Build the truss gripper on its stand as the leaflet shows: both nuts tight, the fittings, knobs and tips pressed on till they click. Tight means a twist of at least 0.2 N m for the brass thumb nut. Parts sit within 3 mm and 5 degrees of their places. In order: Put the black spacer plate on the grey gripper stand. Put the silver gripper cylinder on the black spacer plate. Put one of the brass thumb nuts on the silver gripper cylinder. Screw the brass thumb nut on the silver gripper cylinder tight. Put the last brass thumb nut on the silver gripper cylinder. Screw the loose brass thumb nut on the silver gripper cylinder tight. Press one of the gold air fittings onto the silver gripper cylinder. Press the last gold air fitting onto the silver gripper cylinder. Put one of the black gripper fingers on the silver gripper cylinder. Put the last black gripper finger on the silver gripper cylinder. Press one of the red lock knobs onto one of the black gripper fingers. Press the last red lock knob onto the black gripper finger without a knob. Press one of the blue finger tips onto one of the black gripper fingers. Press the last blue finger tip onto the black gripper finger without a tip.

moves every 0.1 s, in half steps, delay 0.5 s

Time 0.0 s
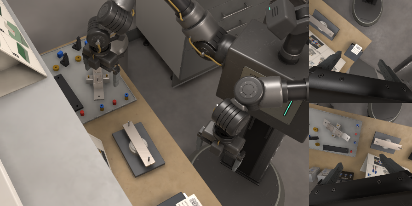C555 R469807492500600500583500444110e499727548 L559792409500600500583500444110e628714418

hold
B496500505
B487500518
R502498500 B475499536
L508496504 B464498552
R510494502 L512496504 B456498563
B453497567
B453497568
L498500500 B458498559
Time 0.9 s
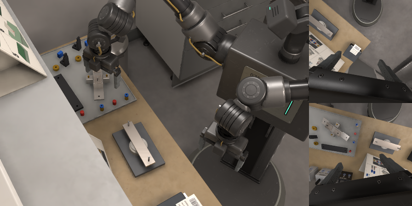C555 R471808488501600500585500448110e499727546 L565793410501600500586500448110e634714423

B466498546
B477499532
L497500497 B490500514
R497502497 L495502495
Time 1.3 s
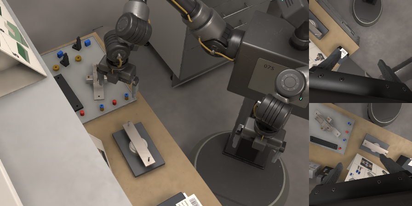C555 R487807476500600500594500466110e502727537 L595792417500600500594500466110e659714442

hold
hold
hold
hold
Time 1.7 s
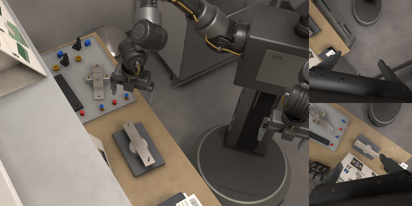C555 R496806472500600500597500475110e505727533 L608792424500600500597500475110e670714454

hold
hold
hold
hold
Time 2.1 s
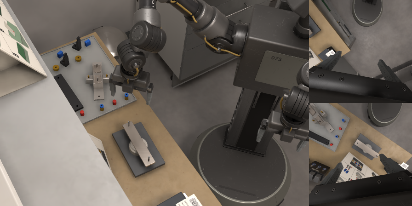C555 R494807471500600500597500475110e504727533 L607792423500600500597500475110e669714454

hold
R486514515500496500500
R465532530500490500500
R442550546500484500500
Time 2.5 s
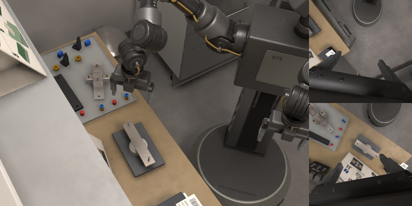C555 R495807471500600500597500475110e504727533 L607792423500600500597500475110e669714454

R427556555500480500460e482524535
R423558560500476500460e487522534
R423556562499472502460e483528533
R423560562499468502500e476538533
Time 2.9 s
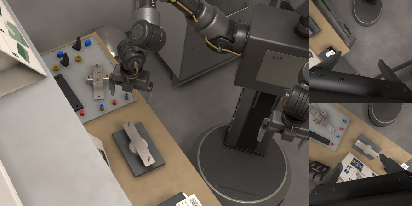C555 R492810474500600500597500478110e502730535 L608792423500600500597500475110e669714454

R421562563499468502500
R419566563500468500460
R419566563501466502467
R421566561501466502500
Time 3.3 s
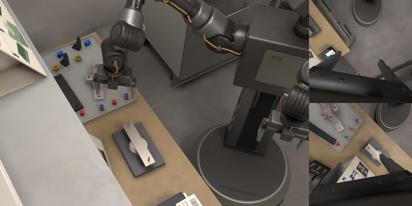C555 R477821485501600500600499494110e498735542 L607792423500600500597500475110e669714454

R423564562499466502500
R423562560499468502500
R424562558499468502500
R425566556501472502500
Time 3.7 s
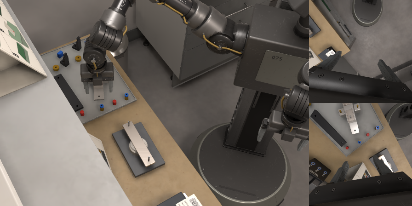C555 R461834498501600500599499517060e494744547 L607792423500600500597500475110e669714454

R429568553501474502500
R437562547499478502500
R445556541499482502500
R461550529499488502500
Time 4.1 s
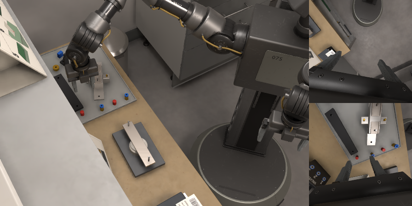C555 R446847510501600500592500538054e489752548 L607792423500600500597500475110e669714454

R477542516500492500500
R490526506
hold
R501500498499500502500
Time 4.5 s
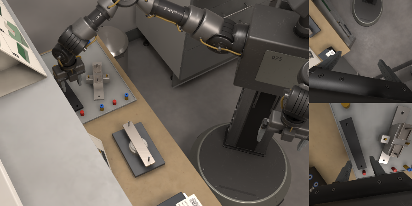C555 R433860520501600500585500553054e485762545 L607792423500600500597500475110e669714454

hold
R500498500
R500508500
R500522500502500501500
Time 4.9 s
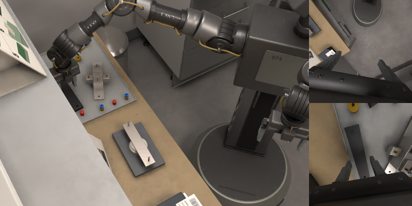C555 R430866522501600500583499556054e483767544 L607792423500600500597500475110e669714454

R500532500
R500530500
R500520500499500502500
R500508500
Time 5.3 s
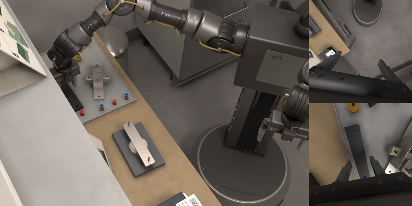C555 R430866522500600500583500556054e483767544 L607792423500600500597500475110e669714454

hold
hold
R501500498500500500474
R500500500
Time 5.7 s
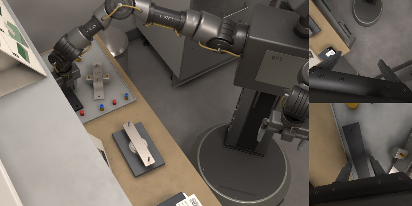C555 R429872522500600500583500556054e482771544 L607792423500600500597500475110e669714454

hold
hold
hold
hold
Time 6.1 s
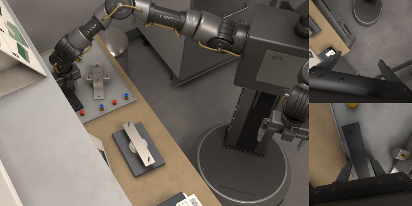C555 R429872522499600500583500556052e482771544 L607792423500600500597500475110e669714454

R505472497
R513446491
R535432470500502500500
R559440452e520440503
R574454435500502500500e518448501
R579468430501502498500
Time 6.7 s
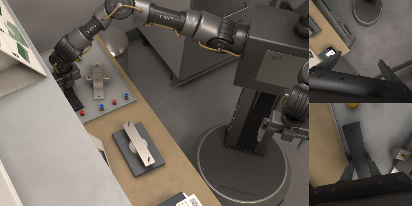C555 R429872522499600500583500556039e482770544 L607792423500600500597500475110e669714454

R583476425499504498500
R585476424
R587476424500504500500
R587476426
